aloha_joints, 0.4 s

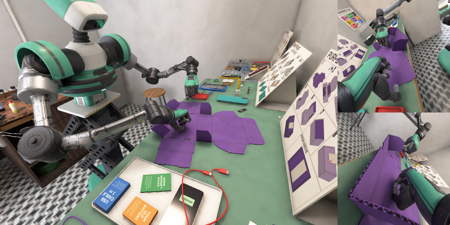R joints 47 39 -47 98 81 -52 -64, 536 -49 -2, 39 20 -90, -3 98 20, 0, tips 15 45 102, 19 55 104, 6 45 63, -10 43 56, -22 42 51. L joints 35 37 -12 96 83 -91 -57, 492 203 30, 2 -14 -99, -16 98 -14, 30, tips 16 -16 107, 16 -78 108, 6 -43 74, -10 -41 66, -21 -39 60. Torso joints 230. Base. Camera 696 -570 395, -35 80 -49, 93 36 -8
[0.604, 0.654, -0.217, 1.674, 1.452, -1.580, -0.997, 0.31, 0.016, -0.016, 0.107, 0.016, -0.078, 0.108, 0.006, -0.043, 0.074, -0.010, -0.041, 0.066, -0.021, -0.039, 0.060, 0.828, 0.682, -0.827, 1.709, 1.422, -0.914, -1.112, 0.00, 0.015, 0.045, 0.102, 0.019, 0.055, 0.104, 0.006, 0.045, 0.063, -0.010, 0.043, 0.056, -0.022, 0.042, 0.051, 0.230, 0.000, 0.000, 0.000]

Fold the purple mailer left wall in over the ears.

[0.584, 0.633, -0.241, 1.629, 1.426, -1.542, -1.047, 0.31, 0.015, -0.016, 0.107, 0.016, -0.077, 0.108, 0.006, -0.043, 0.074, -0.010, -0.041, 0.065, -0.021, -0.039, 0.060, 0.809, 0.672, -0.839, 1.682, 1.423, -0.901, -1.139, 0.00, 0.020, 0.057, 0.095, 0.022, 0.042, 0.097, 0.006, 0.045, 0.063, -0.010, 0.043, 0.056, -0.021, 0.042, 0.051, 0.229, 0.000, 0.000, 0.000]
